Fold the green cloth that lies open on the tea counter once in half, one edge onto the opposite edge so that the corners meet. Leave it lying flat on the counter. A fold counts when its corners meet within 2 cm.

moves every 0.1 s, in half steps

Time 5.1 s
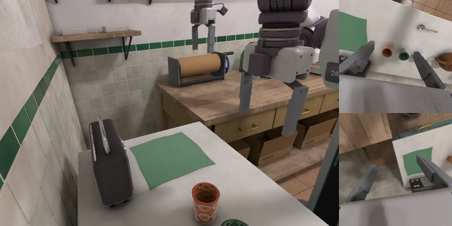C526 R530531455500600501539501408104e583456487 L545551342500600500539500408104e607472331

R504498498500500500460 L504498498500500500460
R499498494499496502460 L502498504500504500460
R493498489498488503460e497496488 L496500515500512503460
R487498484495480503465 L490500525502520504465
R481498479492472504500 L487500533502526504500
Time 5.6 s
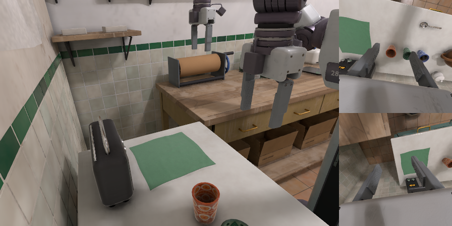C526 R528531453499600498548499412073e583455486 L543551345498600501529501404073e606472333

R476502476492468504500 L483498540501528506500
R474502474493466505500 L482500545501530506500
R474504472492466507500 L481500546501532506500
R472504470491466505500 L481500543502532504500
R474506472491466505500 L481500546502534504500
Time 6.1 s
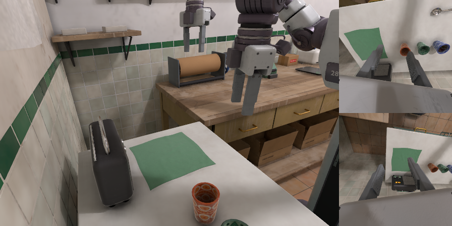C526 R520533446497599490573495432060e580457483 L537551357495600502501502400060e603473341

R474508472491466505500 L481502546501532506500
R474510472491466505500e470524489 L481504546501532506500
R474514472491466505500e465532490 L482504545502532504500
R476518473491466505500e467530490 L481506543502532504500
R476520473491466505500 L481506543502532507500
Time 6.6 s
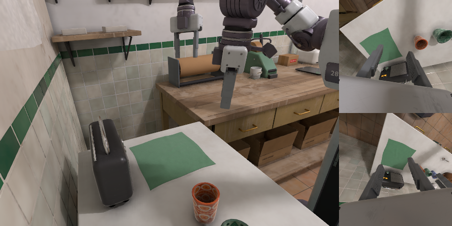C526 R512537439498598480591494458060e574462481 L531553370492600505471503404060e600475350

R477522474491466505500 L483506540502532507500
R480526474492466507500 L486506537501532506500
R483532476492468507500 L487508536501532506500
R483536479491468505500 L489510537502532504500
R484538482491466505500 L490512533502532504500
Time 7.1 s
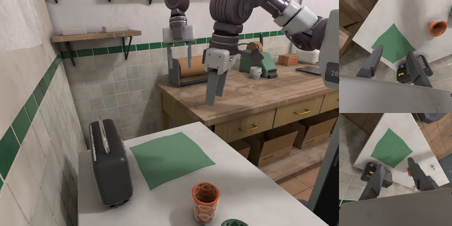C526 R506546433501596473599496488060e568468478 L527555380490599509444502417060e598478357

R486544482491466505500 L489512527502532507500
R491546485491468505500 L493512522502530507500
R494544488492472507500 L498512516502528504500
R497536490493478505500 L500510513500522503500
R499528494495482503500 L501508508500516503500
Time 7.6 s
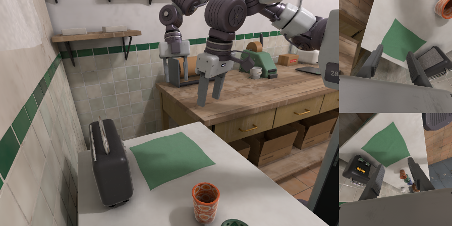C526 R503557430505594467599499515060e563475477 L524559385489599512426500433060e597480359

R502518497 L502504504500510503500
R502506497499496502500 L504500498502504501500
L504498498
hold
hold
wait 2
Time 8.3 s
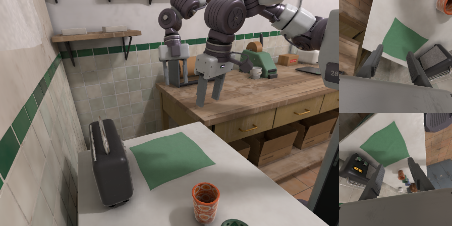C526 R503559430506594466598500518060e562476477 L524559386489598513424500435060e597481359

R506496499 L507498498
L510498497
R507496498 L508496496
hold
hold
hold
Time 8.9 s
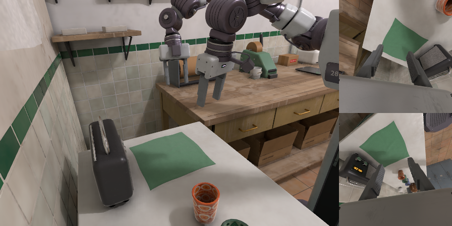C526 R504558429506594466598500518060e562476477 L524559385489598513424500435060e597480358

R503500500 L506502499
R503506500e493516492 L506508499e499510507
R504518498e493526492 L504518498e499522507
R504530498e495538493 L504530498e498538506
R503538500e495544493 L504540498e496548505
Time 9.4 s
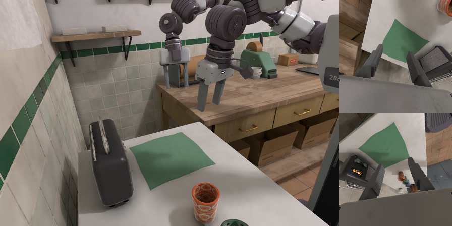C526 R504564429506594466598500518060e562480477 L524564385489598513424500435060e598483358

R503548500e494552495 L504550498e495554503
R504550498e492552494 L504552498e495556503
R504548498e494550495 L504548498e495554503
R503538500e495546493 L506538499e496550505
R504538501e495546493 L506538499e497550508
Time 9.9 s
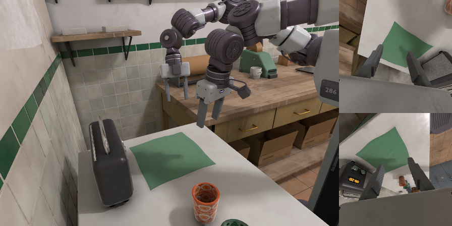C526 R503576430506594466598500518060e561492478 L524577385489598513424500435060e597495358

R506538499e496546492 L504540498e497550508
R504542498e496548492 L504542498e497552508
R504542498e495550491 L504542498e495552506
R503544500e493550492 L503544500e495554506
R503542500e495548493 L503542500e495550506
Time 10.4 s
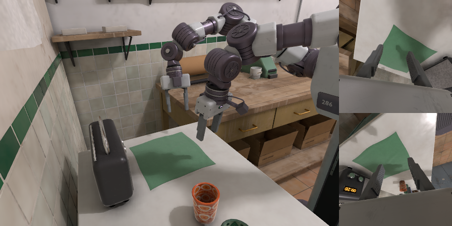C526 R504588429506594466598500518060e561504478 L524588385489598513424500435060e597507358

R503542500e495548493 L506542499e496550505
R504540498e495548493 L506540499e496550505
R504538498e496546492 L504540498e496550505
R503538500e496546492 L504540498e497550508
R503540500e495548493 L504542498e497552508
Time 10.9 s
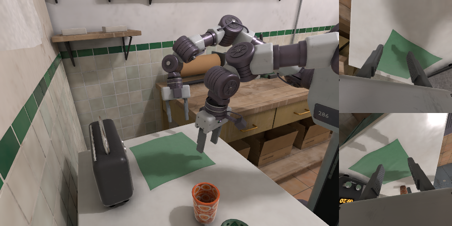C526 R504599430506594466598500518060e561515478 L524600385489598513424500435060e597518358

R503542500e495550493 L503542500e495552506
R503540500e495548493 L503540500e496550505
R503534500e496544492 L504534498e498546506
R504522498e499536492 L504524498e499540507
R504512498 L504512498e498528506
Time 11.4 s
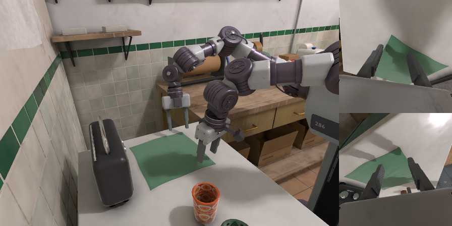C526 R504608429506594466598500518060e562526477 L524609385489598513424500435060e597528358

hold
hold
hold
hold
R503500500500500500470 L503502500500500500470
R504504498 L503506500
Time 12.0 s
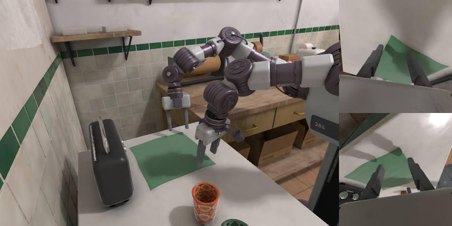C526 R504609429506594466598500518057e562526477 L524609385489598513424500435058e597529358

R504508498 L504510498
R504508498 L504510498
R504508498 L503508500
R504508498 L504508501
R503508500 L504508501
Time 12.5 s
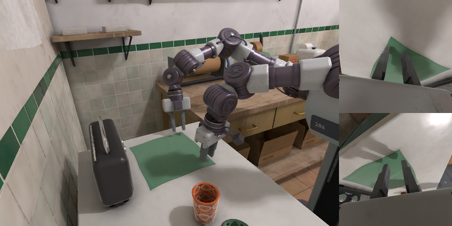C526 R504611429506594466598500518030e561527478 L524612385489598513424500435030e597531358

R501508498 L504508498
R502508497 L503508500
R504508498 L503510500
R504508498 L503510500
R504508498 L503508500
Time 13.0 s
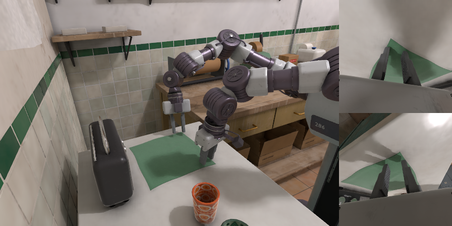C526 R504614429506594466598500518030e560529478 L524614386489598513424500435030e596532358

R504508498 L504508498
R503508500 L504508498
R503506500 L504506498
R503506500 L503506500
R503506500 L503508500
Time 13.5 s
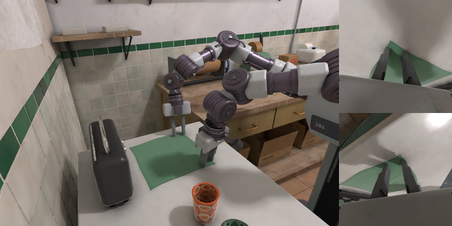C526 R504616429506594466598500518030e560530478 L524616385489598513424500435030e596533357

R503498500 L503498500
hold
hold
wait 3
R501500498 L504502498
R502502497
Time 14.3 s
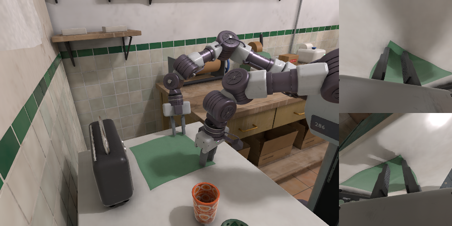C526 R504616429506594466598500518030e560530478 L524616386489598513424500435030e596533357

R504502498
L503504500
R503502500
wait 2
R501504498501502498494 L501504498500502500494
R498506499501502498490 L500506497500502500490
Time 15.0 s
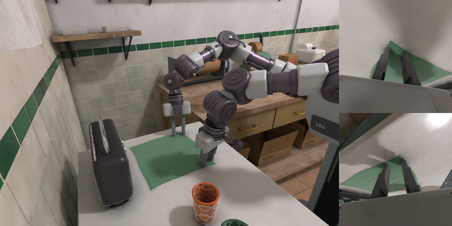C526 R504616429506594466598500518030e560530478 L524616386489598513423500436029e595533357

R497506498500500500500 L500506497500500500500
R497506498500500500490 L501506496500500500490
R498504499502500501492 L499504494
R498504499502500501492 L499504494500500500493
R497504498500500500494 L498506493500500500494
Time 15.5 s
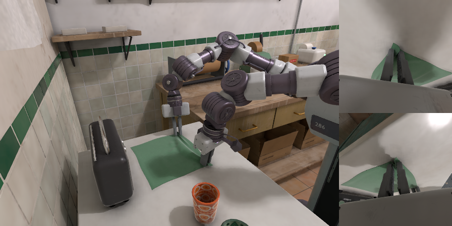C526 R503617428506594466598500518008e559531477 L523617385489598513423500436009e595534358

R495504496 L498504493
R497504498 L498504496500500500495
hold
hold
hold
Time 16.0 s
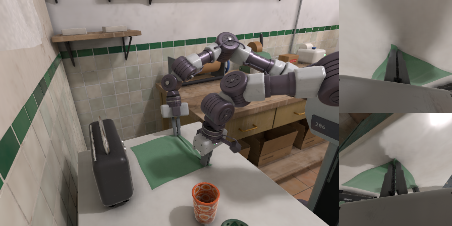C526 R502617428506594466598500517005e558531476 L522617384489598513423500436002e595535358

R495490496502500501490 L495490493499498502500
R488476493 L487474490
R480460489499500504500 L482458488499496504500
R477450487498502509500e496498479 L479450488501496506500
R470442484496504515500 L470444484503492512500
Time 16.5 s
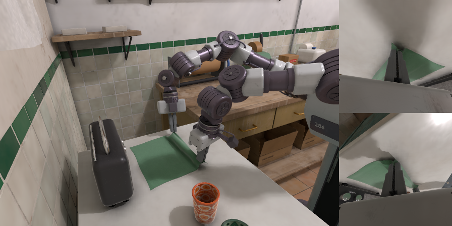C526 R497610426503594466598503517002e559529473 L518610382486598513425498434002e595534361

R461442479494506521500 L461440479504490518500
R456448475492506527500 L457446476503486522500
R454460474491508531500 L456458475503484525500
R455474477490510533500 L455474477504482527500
R455484477488510534500 L456486478506482528500
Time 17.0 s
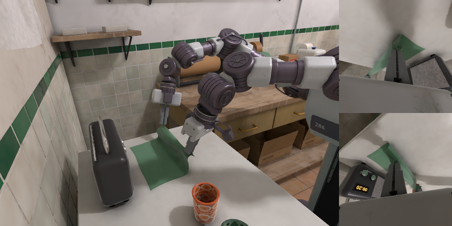C526 R486599420479589460596527510002e561528476 L506599377466593513435487425002e596532357

R453498478488508534500 L455500477505482529500
R452510477490508533500 L453510473505482529500
R449522475488508531500 L450524473504484527500
R444532474489508530500 L446534472504486524500
R447540476491508524500 L448538472502488520500
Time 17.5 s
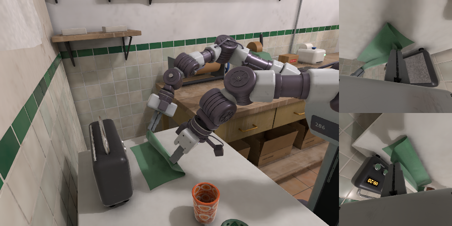C526 R472603414454576454585552500002e558535481 L492603370444582510451477416002e595537347

R453538478495506516500 L454538474502490514500
R461532482497504510500 L463532479501494508500
R470526486499502507500 L471526482501496506500
R480520489 L480518487
R488512493500500503500 L490512490
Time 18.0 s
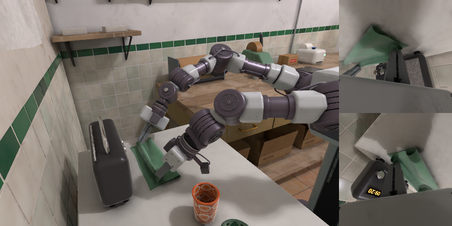C526 R462611409446570453580559496002e554543476 L482611366438578508457475413002e590549351

R495506496 L498504493
hold
hold
hold
R508488503 L510490500
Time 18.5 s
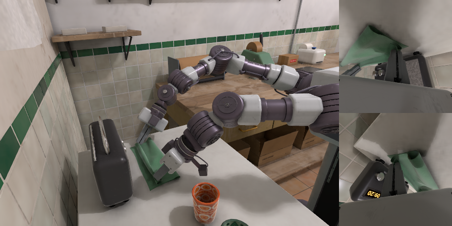C526 R461612409446570453580560496002e553544475 L481611365438578508457475413002e590551352

R513478506 L516478502
R524464511 L526466506
R534458515 L535458510
R543456519 L543456516
R548460520 L549460519
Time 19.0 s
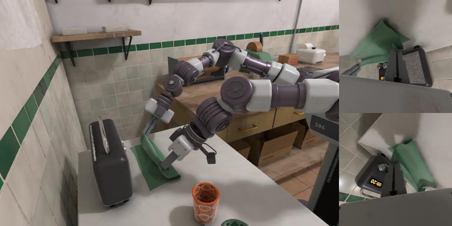C526 R468603412445569453580560496002e557538481 L488602368437577508457474413002e593541346

R549470521 L551470520
R548480520 L548482517
R538494517 L537496514
R524504511 L524506509
R506512502 L506512499500500500500
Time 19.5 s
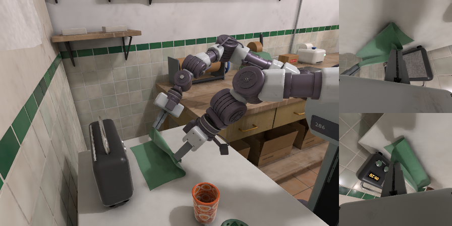C526 R477600416446570453580560496002e563535491 L497600372437578508457474413002e597534340

R489516494 L491518493
R477522487 L478522485
R471526485 L471528482
R467528484 L466530481
R468528485 L468530482
